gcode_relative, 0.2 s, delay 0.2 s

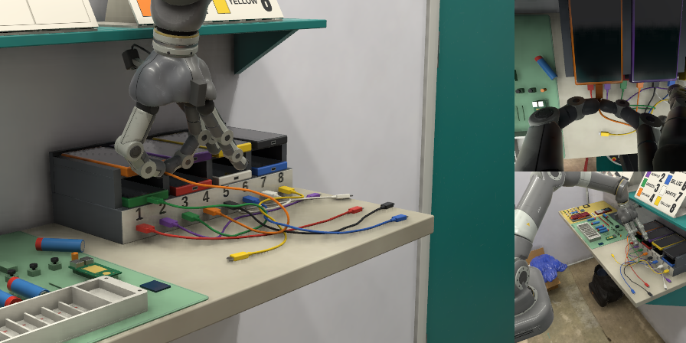R 698 369 102, 24 -4 -97, -3 -100 4, 0, tips 0 -13 159, 30 116 164, 0 8 161, -30 116 164. Camera -205 1060 352, 70 -68 -22, -70 -72 -1

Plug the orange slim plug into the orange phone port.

G91 G1 X-4.6 Y-0.4 Z1.5 A0.0 B0.0 C0.0 S10.0
M100 (thumb) 0.0 -2.1 0.0
M100 (index) 0.0 2.8 -1.4
M100 (middle) 0.0 5.4 -0.7
M100 (ring) 0.0 2.5 -3.0
